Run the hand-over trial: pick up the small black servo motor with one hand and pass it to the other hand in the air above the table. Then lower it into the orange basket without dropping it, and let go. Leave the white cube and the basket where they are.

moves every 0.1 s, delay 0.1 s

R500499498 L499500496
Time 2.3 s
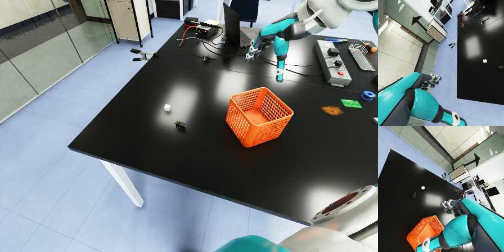C549 R533541320500600500454500589064t510492581i514569582m503570583r492570580l481569568e579534278 L458513321500600500546500411064t510508581i514431582m503430583r492430580l481431568e456508261

R500501498 L499502496
R499504497e500504501 L500506497e503506502
R499509497e499510501 L499510497e504512502
R500514498e499515501 L499515496e504517502
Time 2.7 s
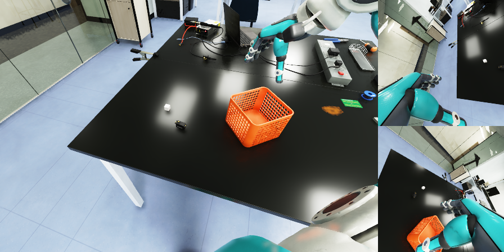C549 R533541320500600500454500589064t510492581i514569582m503570583r492570580l481569568e579534279 L458514321500600500546500411064t510508581i514431582m503430583r492430580l481431568e456508261

R500519498e500519501 L500519496e503521502
R500523498e499524501 L500523497e500526503
R500525498e498527502 L500526497e497528504
R499524498e498526502 L499525496e497527503
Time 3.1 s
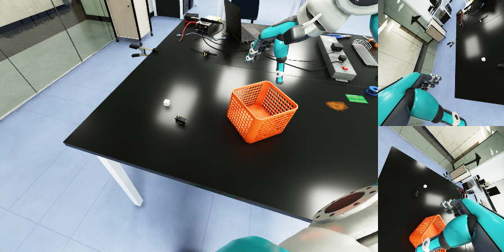C549 R533542320500600500454500589064t510492581i514569582m503570583r492570580l481569568e579535279 L459514320500600500546500411064t510508581i514431582m503430583r492430580l481431568e456509262

R499521497e499523502 L499522496e501524502
R500519497e499521501 L499521497e503522502
R500520498e499521501 L500521497e502522502
R500520498e499521501 L500520497e502521502
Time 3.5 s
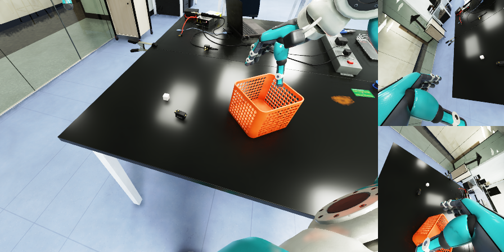C549 R534543319500600500454500589064t510492581i514569582m503570583r492570580l481569568e578537279 L459515320500600500546500411064t510508581i514431582m503430583r492430580l481431568e455511262

R500519498e499520501 L499519497e502520501
R500519498e499521502 L499521497e501522502
R500520497e499521502 L499521497e501522502
R500519497e499520501 L500520497e502521502
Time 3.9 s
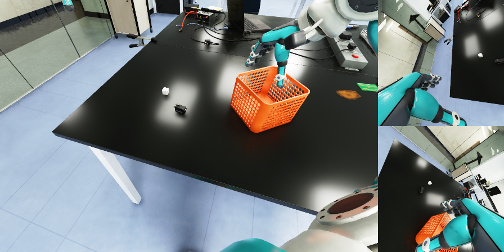C549 R534543319500600500454500589064t510492581i514569582m503570583r492570580l481569568e578538279 L459515319500600500546500411064t510508581i514431582m503430583r492430580l481431568e455512263

R500518498e499519502 L500519496e502520502
R500520498e499521502 L500520497e502522502
R500520498e499521502 L499520497e502521502
R500520498e499522502 L499521497e501521502
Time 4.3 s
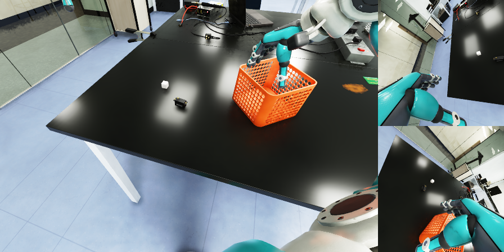C549 R534543318500600500454500589064t510492581i514569582m503570583r492570580l481569568e578539279 L460515319500600500546500411064t510508581i514431582m503430583r492430580l481431568e455513263

R499521498e499522502 L499521497e501522502
R499520497e499522502 L500521497e502522502
R500521497e499523502 L500521497e502523502
R500522498e498525502 L499523497e501525503
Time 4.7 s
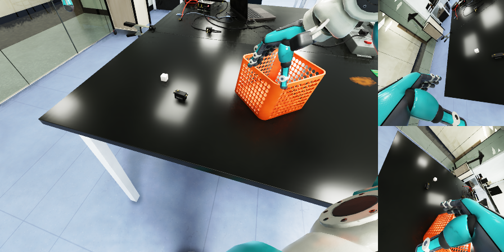C549 R535542317500600500454500589064t510492581i514569582m503570583r492570580l481569568e578539279 L460515318500600500546500411064t510508581i514431582m503430583r492430580l481431568e455513263

R500521498e498524502 L499522497e501524503
R500520498e498522502 L500520497e501522502
R500519498e499521502 L500519497e502521502
R500518498e499520502 L500518497e503520502
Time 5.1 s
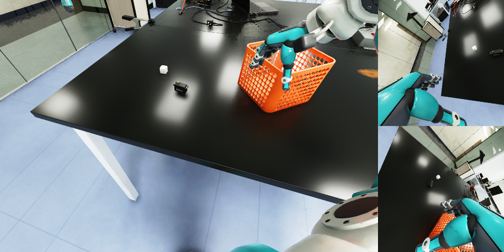C549 R535543316500600500454500589064t510492581i514569582m503570583r492570580l481569568e578541279 L460515317500600500547500411064t510508581i514431582m503430583r492430580l481431568e455514263

R500515498e500516502 L500515497e504517501
R500510498e500511502 L499511497e504512501
R500505497 L499506497e504507501
hold
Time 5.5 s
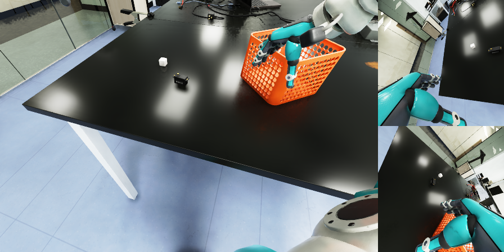C549 R536541316500600500454500589064t510492581i514569582m503570583r492570580l481569568e578540279 L461513316500600500546500411064t510508581i514431582m503430583r492430580l481431568e457514263

hold
hold
hold
R500507499500504502500t500512501i500488501m500488500r500488500l500491504 L497507500500503500500t500495501i500505501m500505500r500505500l500503502
R499514500500509503500 L495513502500506500500e489510500
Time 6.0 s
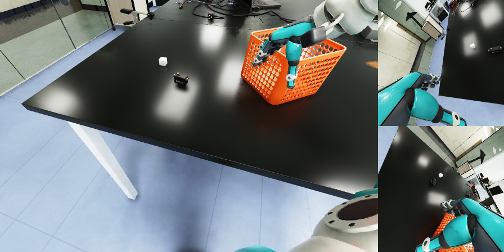C549 R536541315500600500454500589064t510492581i514569582m503570583r492570580l481569568e578541279 L461513316500600500546500411064t510508581i514431582m503430583r492430580l481431568e457514263

R496518502500513504500i500491500m500493500r500493500l500493503e499514496 L493517504500508500500m500505500r500505500l500504502e486512499
R493520506501515505500t500511500i500496500r500497500l500497501e501510495 L491519504500509500500t500488501i500505501e485513500
R488520512501516506500t500501500i500499500m500498500r500498500l500498501 L491521505501510500500t500499500i500501500e485514500
R483519518500516506500t501515498i500492499m500493499e498492506 L491523506501511500500t500484501i500508501m500505500e486514500
